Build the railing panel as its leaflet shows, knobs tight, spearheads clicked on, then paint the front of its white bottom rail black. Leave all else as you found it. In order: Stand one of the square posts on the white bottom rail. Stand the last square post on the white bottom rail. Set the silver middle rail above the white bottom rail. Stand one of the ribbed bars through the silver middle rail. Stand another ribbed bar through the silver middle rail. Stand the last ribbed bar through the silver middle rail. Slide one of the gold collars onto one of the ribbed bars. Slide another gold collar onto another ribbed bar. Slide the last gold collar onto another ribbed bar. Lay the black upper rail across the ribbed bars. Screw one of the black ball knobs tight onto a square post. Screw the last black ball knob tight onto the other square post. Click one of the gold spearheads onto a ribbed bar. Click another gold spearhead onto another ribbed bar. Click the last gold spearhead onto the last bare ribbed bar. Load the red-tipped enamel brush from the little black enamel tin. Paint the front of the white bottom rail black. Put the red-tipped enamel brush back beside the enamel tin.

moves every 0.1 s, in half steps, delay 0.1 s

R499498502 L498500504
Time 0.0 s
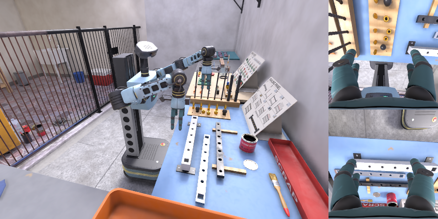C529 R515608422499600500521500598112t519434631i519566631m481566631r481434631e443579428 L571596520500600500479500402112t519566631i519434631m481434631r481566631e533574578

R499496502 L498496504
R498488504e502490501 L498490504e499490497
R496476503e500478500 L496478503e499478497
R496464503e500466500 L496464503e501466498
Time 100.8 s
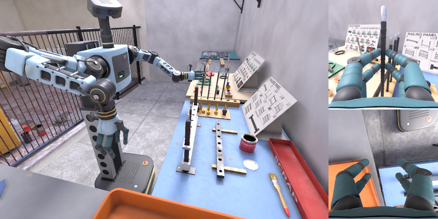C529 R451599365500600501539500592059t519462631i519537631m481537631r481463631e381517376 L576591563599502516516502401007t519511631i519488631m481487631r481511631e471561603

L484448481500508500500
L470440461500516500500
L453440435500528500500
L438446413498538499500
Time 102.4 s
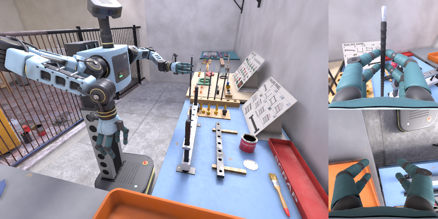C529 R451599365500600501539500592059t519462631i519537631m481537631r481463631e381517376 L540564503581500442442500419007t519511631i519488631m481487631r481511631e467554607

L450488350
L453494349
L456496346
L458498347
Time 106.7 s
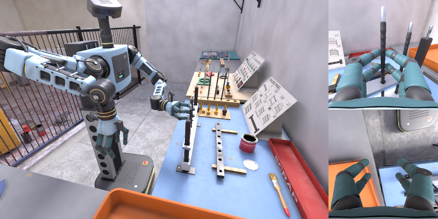C529 R451600365500600501539499592059t519462631i519537631m481537631r481463631e381517376 L530598418578500438438500422007t519511630i519488631m481488631r481511631e489589529

hold
hold
hold
L499500502t500499500i500503499m500504499r500495498
Li500501500m500501500r500498500
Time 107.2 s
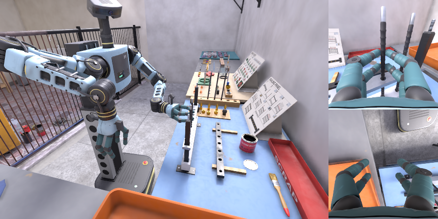C529 R451600365500600501539499592059t519462631i519537631m481537631r481463631e381517376 L529600418578500438438500422007t519511630i519488631m481488631r481511631e488590528

L499498502t500501500i500499500m500499500r500501500
Lt500503500i500497500m500497500r500503500
Lt500505500i500495500m500495500r500505500
Lt500508500i500492500m500492500r500510499
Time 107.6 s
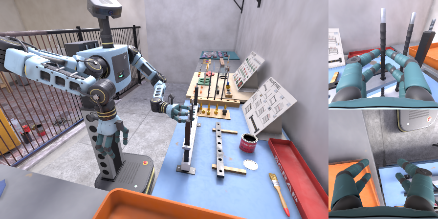C529 R451599365500600501539499592059t519462631i519537631m481537631r481463631e381517376 L530600418578500438438500422010t519513631i519486631m481486631r481513632e488590528

Li500494500m500494500r500508499
Lr500505500
hold
hold
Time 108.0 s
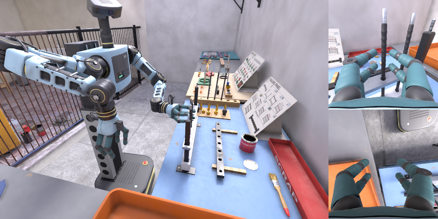C529 R451600365500600501539499592059t519462631i519537631m481537631r481463631e381517376 L530600418578500438438500422025t519521631i519479631m481479631r481521631e488590528

L496498505
L484498515
L467500527
L444500547
L430498564e494520555
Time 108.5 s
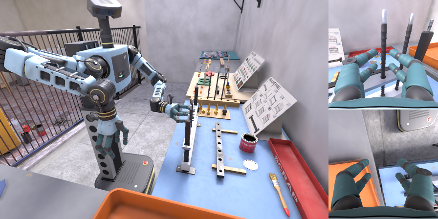C529 R451600365500600501539499592059t519462631i519537631m481537631r481463631e381517376 L528600419578500438438500422025t519521631i519479631m481479631r481522631e488591530

L435498584498496499500e494520568
L452500601498490499500t500501500e496516578
L482502625498484499500e494510590
L509502644500476500500i500499500m500499500e495504604
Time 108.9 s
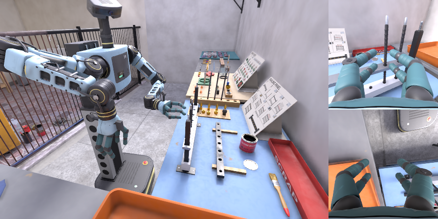C529 R451600365500600501539499592059t519462631i519537631m481537631r481463631e381517376 L518600431579500439439500421026t519521631i519479631m481479631r481522631e487594540

L528502664500472500500e491494616
L538502676501468498500t500501500r500501500e487486625
L543502684499466497500e482478626
L546504686499464497500i500499500m500499500e475470626
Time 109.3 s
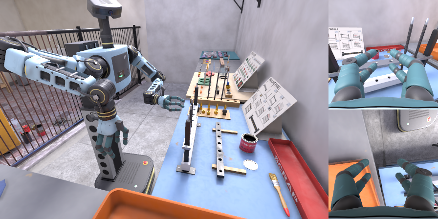C529 R451599365500600501539499592059t519462631i519537631m481537631r481463631e381517376 L521601454586501449449500414027t519522631i519478631m481478631r481522631e486593557

L547504689499464497500e470460623
L548502687499464497500t500501500e465452619
L553502685499464497500e464444612
L561504682501464498500e463440600
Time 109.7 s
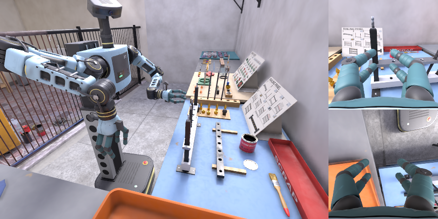C529 R451599365500600501539499592059t519462631i519537631m481537631r481463631e381517376 L528602483594500465465500406029t519523631i519477631m481477631r481522632e482587577

L571504676501464498500e465438587
L579504669501466498500e470440572
L588504660501466498500e475444557
L596504652501466498500e481452544
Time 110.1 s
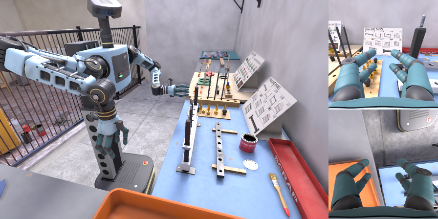C529 R451599365500600501539499592059t519462631i519537631m481537631r481463631e381517376 L539603510598500482482500402030t519523631i519477631m481477631r481522632e476578592

L602504649501466498500e487458532
L605506648500468500500e491466523
L605506646500468500500e497472516
L605506641498468499500e502480510
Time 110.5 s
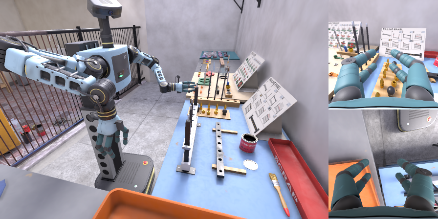C529 R451599365500600501539499592059t519462631i519537631m481537631r481463631e381517376 L554604533600499499499501400030t519523631i519477631m481477631r481522632e474571598

L602502624498472499500
L597500602500478500500
L584500571500486500500
L566500543
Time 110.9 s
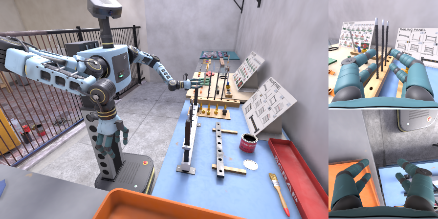C529 R451599365500600501539500592059t519462631i519537631m481537631r481463631e381517376 L570605553599498513513501401030t519523631i519477631m481477631r481522632e475569599

L541498522
hold
L507498503
hold
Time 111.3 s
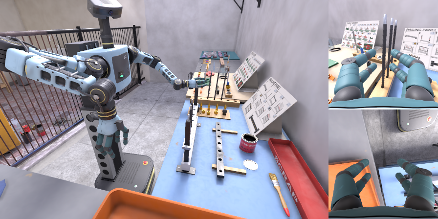C529 R451599365500600501539500592059t519462631i519537631m481537631r481463631e381517376 L579605558599498516516501401030t519523631i519477631m481477631r481522632e477569597

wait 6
L498500499
hold
hold
hold
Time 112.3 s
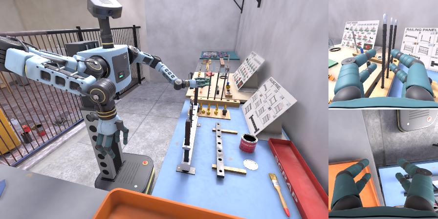C529 R451599365500600501539500592059t519462631i519537631m481537631r481463631e381517376 L579605558599498516516501401030t519523631i519477631m481477631r481522632e477569597

L510500503501500503500
L525500503502500505500
L539500506502498505500
L547500505502498505500
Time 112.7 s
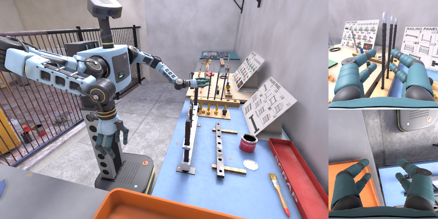C529 R451599365500600501539500592059t519462631i519537631m481537631r481463631e381517376 L581605558599500516516502401030t519523631i519477631m481477631r481522632e477570596

L544500506
L537500507501500503500
L522500504
hold
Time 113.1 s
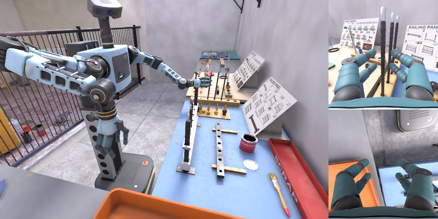C529 R451599365500600501539500592059t519462631i519537631m481537631r481463631e381517376 L588605559599502517517503402030t519523631i519477631m481477631r481522632e480571593

L504498502
Lt500495500i500505500m500505500r500494500
hold
Lt500495500i500505500m500505500r500494500
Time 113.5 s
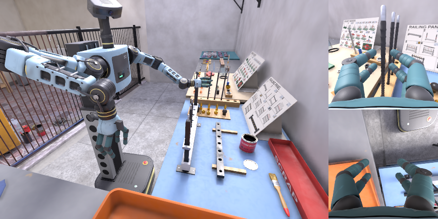C529 R451599365500600501539500592059t519462631i519537631m481537631r481463631e381517376 L589605559599502517517503401025t519521631i519479631m481479631r481520632e481571593

Lt500495500i500505500m500505500r500494500
Lt500495500i500505500m500505500r500494500
Lt500495500i500505500m500505500r500494500
Lt500495500i500505500m500505500r500494500
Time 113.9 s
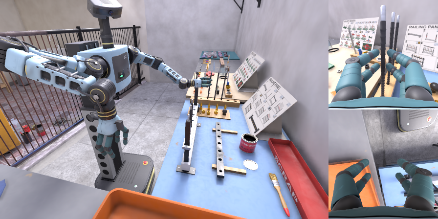C529 R451599365500600501539500592059t519462631i519537631m481537631r481463631e381517376 L590605559599502517517503401013t519515631i519485631m481485631r481513632e481571593

Lt500495500i500505500m500505500r500494499
Lt500495500i500501500m500501500r500499499
Lt500498499i500504498m500505498r500494497
Lt500498498i500507497m500507497r500492497
hold
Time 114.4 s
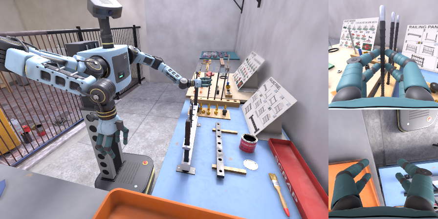C529 R451599365500600501539500592059t519462631i519537631m481537631r481463631e381517376 L590605559599502517517503401008t519511631i519486632m481487632r481511632e481571593

L497496501i500506498r500493498
L497484501m500506498
L500468500
L500444500
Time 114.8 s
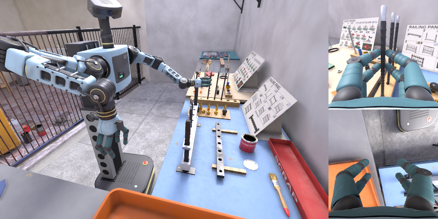C529 R451599365500600501539500592059t519462631i519537631m481537631r481463631e381517376 L589604559599502517517503401007t519511630i519488631m481488631r481511632e481571593

L500430500
L500430500e497468516
L498442499
L498462499
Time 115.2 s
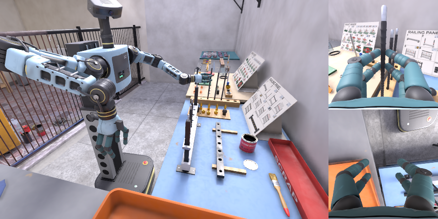C529 R451599365500600501539500592059t519462631i519537631m481537631r481463631e381517376 L590595559599502517517503401007t519511630i519488631m481487631r481511632e480567595

L498480499
hold
hold
hold
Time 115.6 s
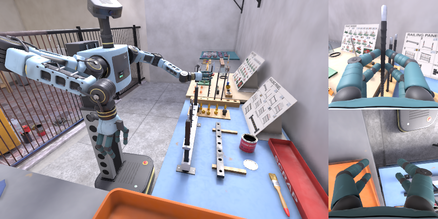C529 R451599365500600501539500592059t519462631i519537631m481537631r481463631e381517376 L590592559599502517517503401007t519511630i519488631m481487631r481511632e480565596

hold
L496482500
L493464497500502500500
L482446482500508500500
L464440465500516500500
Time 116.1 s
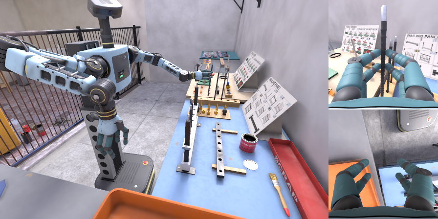C529 R451599365500600501539500592059t519462631i519537631m481537631r481463631e381517376 L589589559599502517517503401007t519511630i519488631m481487631r481511632e480564597

L441442443498524499500
L422448423498534499500
L407452407498540499500
L400454399498544499500
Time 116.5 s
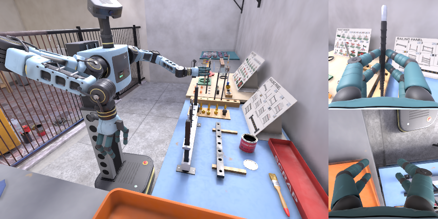C529 R451599365500600501539500592059t519462631i519537631m481537631r481463631e381517376 L583581551600502506506502400007t519512630i519488631m481487631r481511632e476560601

L395454394498546499500
L394454394499546497500
L392456393497546496500
L394456392497548496500
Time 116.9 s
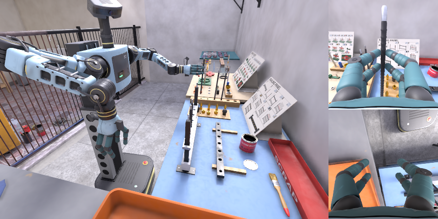C529 R451599365500600501539500592059t519462631i519537631m481537631r481463631e381517376 L565574533598502480480502402007t519512631i519488631m481487631r481511632e470556605

L395456390496548498500
L399458387498548499500
L404462381498548499500
L411466375498544499500e530512483
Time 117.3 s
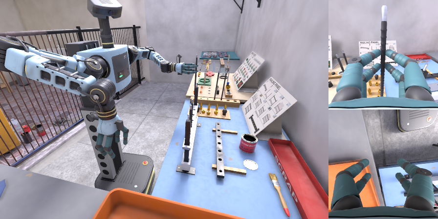C529 R451599365500600501539500592059t519462631i519537631m481537631r481463631e381517376 L549567515590501457457500410007t519512631i519488631m481487631r481511632e467553607

L422472367498532499500e562530463
L430478360498520499500
L439484353
L447490351
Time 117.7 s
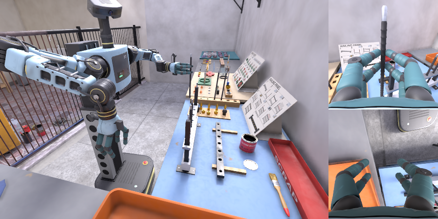C529 R451599365500600501539500592059t519462631i519537631m481537631r481463631e381517376 L538563495582500443443500418007t519512630i519488631m481487631r481511632e475557602

L453494349
L456496346
L458498347e579552331
L460498348e561540327
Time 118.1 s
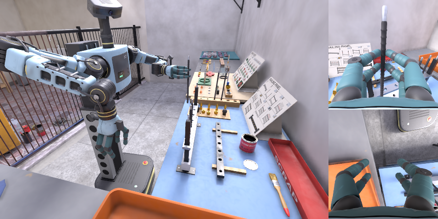C529 R451599365499600501539500592059t519462631i519537631m481537631r481463631e381517376 L531562471582500442442500418007t519512630i519488631m481487631r481511632e492569582

L461498350e542528329
L467498356e526520339
L482500371e513510362
L503502393
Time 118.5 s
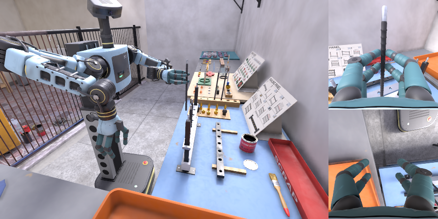C529 R451599365500600501539500592059t519462631i519537631m481537631r481463631e381517376 L526563450582500442442500418007t519512630i519488631m481487631r481511632e500574555

L528502423
L546506446
L548512470
L537518487
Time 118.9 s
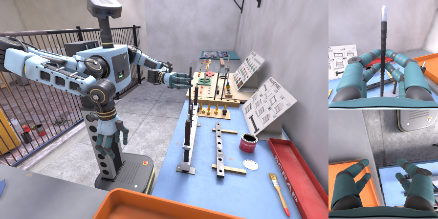C529 R451600365500600501539500592059t519462631i519537631m481537631r481463631e381517376 L530563434582500442442500418007t519512630i519488631m481487631r481511632e500575541

L521516497
hold
hold
L501500503
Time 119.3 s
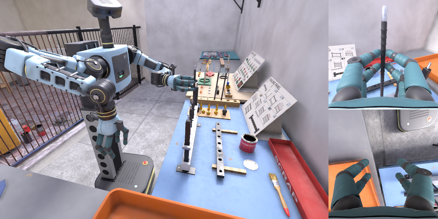C529 R451600365500600501539499592059t519462631i519537631m481537631r481463631e381517376 L533566433582500442442500418007t519512630i519488631m481487631r481511632e500575540

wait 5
L498496504
hold
hold
L497510505499500502500
L497526505498500504500e496508503
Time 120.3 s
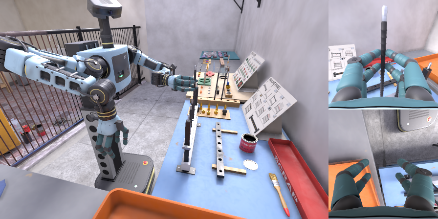C529 R451600365500600501539499592059t519462631i519537631m481537631r481463631e381517376 L534566433581500442442500419007t519512630i519488631m481487631r481511632e500575540

L497548505e491518505
L498566504e489522504
L498588504e482532505
L498602504e479538503
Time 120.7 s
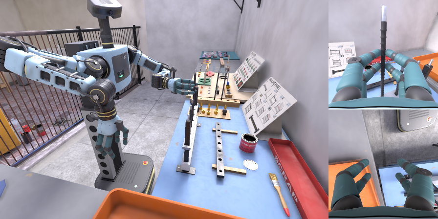C529 R451600365500600501539499592059t519462631i519537631m481537631r481463631e381517376 L534570433581501442442499419007t519512630i519488631m481487631r481511632e499577541

L496602503e477538502
L496592503e479532499
L496580503e481528498
L496572503e482524496
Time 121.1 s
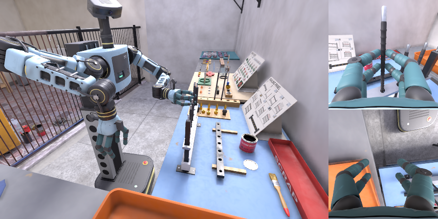C529 R451599365500600501539499592059t519462631i519537631m481537631r481463631e381517376 L534587433581501442442498419007t519512630i519488631m481488631r481511632e496583541

L498562504e485520495
L498554504
L498536504
hold
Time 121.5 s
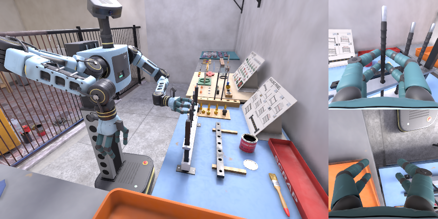C529 R451599365500600501539499592059t519462631i519537631m481537631r481463631e381517376 L534598433581501442442498419007t519512630i519488631m481488631r481511632e493586541

hold
hold
hold
hold
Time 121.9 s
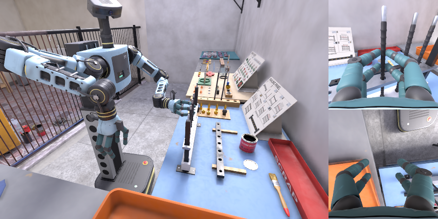C529 R451600365500600501539499592059t519462631i519537631m481537631r481463631e381517376 L533600433581501442442498419007t519512631i519488631m481488631r481511632e493587541

Lt500499500i500502499m500503499r500496498
Lt500501500i500499500m500499500r500499500
Lt500502500i500498500m500498500r500502500
Lt500504500i500496500m500496500r500504500
L499500502t500508500i500492500m500492500r500512499
L499500502r500510499
Lr500506499
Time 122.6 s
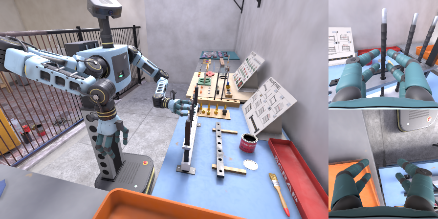C529 R451599365500600501539499592059t519462631i519537631m481537631r481463631e381517376 L534600433581501442442498419016t519516631i519484631m481483631r481516632e493587541

Li500498500
L489498508
L478498518
L458498533
